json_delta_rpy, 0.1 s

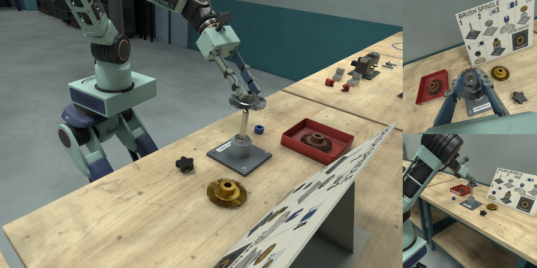R 602 -52 213, 77 -21 -61, -26 -97 0, 37. Base. Camera 884 -724 497, -45 73 -51, 83 55 6

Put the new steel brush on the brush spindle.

{"arm": {"position": {"x": -0.2, "y": 0.5, "z": -5.3}, "grip": 0.00}}
